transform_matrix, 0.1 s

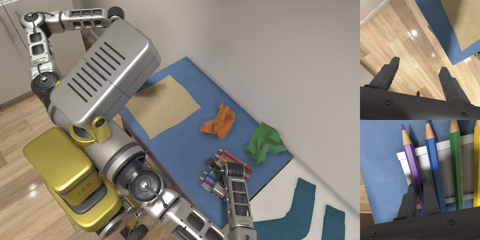R 295 -364 825, 0 0 -100, 99 12 0, 13. L 405 327 952, 0 0 -100, -81 -59 0, 70. Base. Camera -84 -361 1789, 45 28 -85, 67 -73 11
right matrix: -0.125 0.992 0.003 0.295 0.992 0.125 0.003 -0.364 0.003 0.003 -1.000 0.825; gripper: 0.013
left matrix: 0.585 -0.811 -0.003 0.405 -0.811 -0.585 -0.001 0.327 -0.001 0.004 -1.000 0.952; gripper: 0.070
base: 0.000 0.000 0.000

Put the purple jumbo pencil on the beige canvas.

right matrix: -0.125 0.992 0.003 0.295 0.992 0.125 0.004 -0.362 0.003 0.003 -1.000 0.846; gripper: 0.008
left matrix: 0.660 -0.751 -0.021 0.404 -0.751 -0.660 -0.003 0.327 -0.012 0.017 -1.000 0.951; gripper: 0.067
